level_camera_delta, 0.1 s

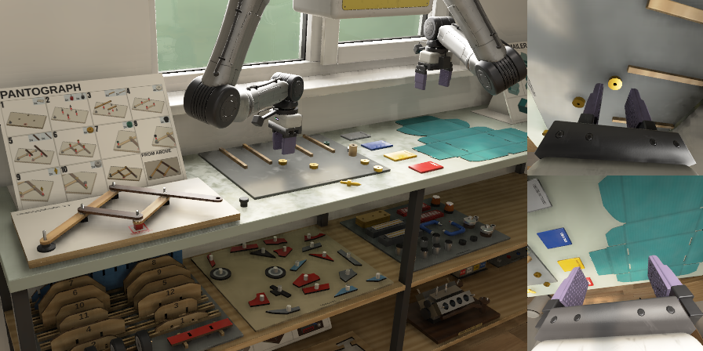R 549 411 1808, 0 100 0, 87 0 50, 94. L 69 539 1532, -1 100 -1, -50 0 87, 37. Base. Camera 600, 1 38 93, 100 -2 0

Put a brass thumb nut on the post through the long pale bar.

R500500500 L499503499501500500500 B500500500
